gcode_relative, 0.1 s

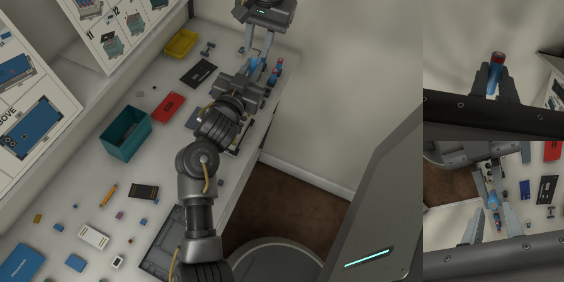R 433 -284 1129, 0 0 -100, 99 12 0, 30. L 433 -288 1070, 13 -99 0, 99 13 0, 17. Base. Camera 239 205 1585, 27 -43 -86, -83 -56 2

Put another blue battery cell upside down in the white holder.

T1 G91 G1 X-0.5 Y0.0 Z-5.8 A0.0 B0.0 C0.0 S33.1
T2 G91 G1 X0.0 Y0.0 Z0.0 A0.0 B0.0 C0.0 S9.1
